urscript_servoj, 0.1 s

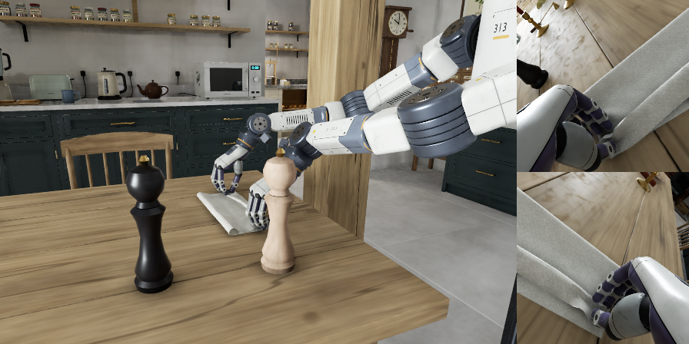R joints 40 43 -37 61 65 -48 -17, 659 -407 17, 0 1 -100, 96 27 0, 7, tips 15 39 123, 22 61 126, 3 61 125, -13 66 122, -29 66 111. L joints 63 -16 -94 51 29 -75 93, 585 -161 16, 0 0 -100, -97 -23 0, 15, tips 15 -33 124, 22 -62 126, 4 -64 125, -13 -62 122, -30 -66 110. Torso joints 701. Base. Camera 710 629 365, -13 -95 -27, -99 13 0
servoj([0.6900, 0.7579, -0.6380, 1.0679, 1.1303, -0.8451, -0.3052]) # right
rq_move(236) # right
set_thumb([0.015, 0.039, 0.123]) # right
set_index([0.022, 0.061, 0.126]) # right
set_middle([0.003, 0.061, 0.125]) # right
set_ring([-0.013, 0.066, 0.122]) # right
set_little([-0.029, 0.066, 0.111]) # right
servoj([1.0964, -0.2728, -1.6403, 0.8818, 0.5039, -1.3093, 1.6195]) # left
rq_move(215) # left
set_thumb([0.015, -0.033, 0.124]) # left
set_index([0.022, -0.062, 0.126]) # left
set_middle([0.004, -0.064, 0.125]) # left
set_ring([-0.013, -0.062, 0.122]) # left
set_little([-0.030, -0.066, 0.110]) # left
set_torso([0.701])
set_base([0.000, 0.000, 0.0000])

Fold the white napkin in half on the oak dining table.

servoj([0.7025, 0.7463, -0.6402, 1.0483, 1.1296, -0.8460, -0.3141]) # right
rq_move(160) # right
set_thumb([0.015, 0.020, 0.124]) # right
set_index([0.021, 0.072, 0.125]) # right
set_middle([0.004, 0.073, 0.125]) # right
set_ring([-0.013, 0.072, 0.122]) # right
set_little([-0.027, 0.072, 0.110]) # right
servoj([1.0971, -0.2761, -1.6383, 0.8705, 0.5048, -1.3029, 1.6138]) # left
rq_move(158) # left
set_thumb([0.015, -0.021, 0.124]) # left
set_index([0.021, -0.072, 0.125]) # left
set_middle([0.004, -0.072, 0.125]) # left
set_ring([-0.012, -0.070, 0.121]) # left
set_little([-0.029, -0.073, 0.109]) # left
set_base([0.000, 0.000, 0.0001])
